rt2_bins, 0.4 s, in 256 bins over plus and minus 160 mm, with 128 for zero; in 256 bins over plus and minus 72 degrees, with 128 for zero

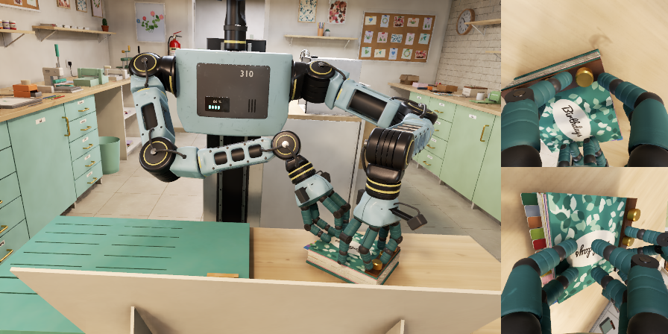R 390 248 59, 39 51 -76, 47 61 64, 14, tips 19 -15 131, 19 15 131, -19 15 131, -19 -15 131. L 481 295 60, 0 0 -100, 50 -87 0, 27, tips 18 22 131, 19 -21 132, -19 -56 131, -19 56 131. Base. Camera 1062 39 441, -94 2 -33, 0 100 4

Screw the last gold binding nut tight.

0 128 128 128 128 128 128 191 128 128 128 128 128 128 128 128 128 128 128 128 130 126 128 128 128 149 194 128 128 128 128 128 128 128 128 128 128 128 128 128 128 128
